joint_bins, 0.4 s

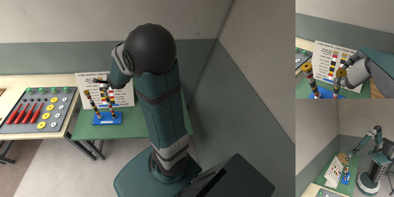R joints 2 14 130 -11 46, 583 20 1069, 32 42 -85, 80 -60 0, 14, tips 15 25 124, 15 64 125, 7 45 63. Torso joints 700. Base. Head -36 52. Camera 1 130 1645, 50 -36 -78, -58 -81 0

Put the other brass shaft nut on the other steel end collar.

126 129 129 126 129 1 128 128 128 128 128 128 128 128 128 128 128 128 128 128 128
